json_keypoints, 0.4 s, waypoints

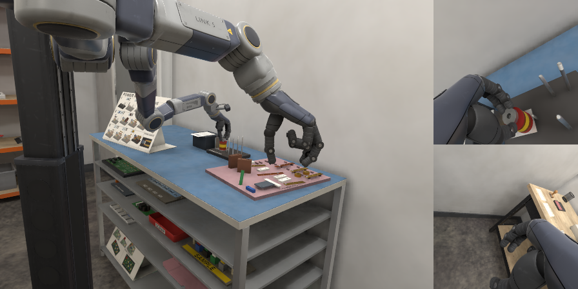R 492 -240 257, 1 0 -100, 100 0 1, 49, tips 15 14 125, 24 79 126, 6 78 125, -10 40 66, -21 40 60. L 383 663 84, 2 1 -100, -62 -78 -2, 20, tips 14 -30 125, 24 -65 125, 6 -65 126, -10 -43 56, -22 -41 50. Base. Camera 344 -817 428, 1 97 -25, 100 0 4
{"right": {"points": [491.5, -239.7, 377.3, 457.6, -240.2, 257.1, 526.7, -240.2, 257.5], "thumb": [15.0, 14.4, 124.5], "index": [23.9, 78.7, 125.6], "middle": [5.9, 78.4, 125.4], "ring": [-10.2, 39.9, 66.4], "little": [-21.2, 39.5, 59.6]}, "left": {"points": [380.8, 662.7, 203.5, 370.5, 647.9, 83.2, 395.3, 678.9, 83.9], "thumb": [14.5, -30.2, 124.6], "index": [23.7, -65.3, 125.5], "middle": [6.5, -64.5, 125.6], "ring": [-9.9, -42.8, 56.0], "little": [-22.1, -41.5, 50.5]}, "base": [0.0, 0.0, 0.000]}

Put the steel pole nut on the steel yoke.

{"right": {"points": [491.5, -239.5, 377.3, 457.5, -240.0, 257.2, 526.7, -240.0, 257.5], "thumb": [15.1, 14.2, 124.5], "middle": [5.8, 77.5, 125.4], "little": [-21.7, 39.6, 59.1]}, "left": {"points": [381.0, 664.0, 202.6, 370.3, 662.4, 82.5, 394.3, 665.6, 82.7], "thumb": [16.3, -40.3, 121.9], "index": [22.7, -56.9, 123.5], "middle": [6.5, -60.6, 123.9], "ring": [-10.0, -43.0, 56.0], "little": [-21.8, -41.5, 50.3]}, "base": [0.0, 0.0, -0.001]}
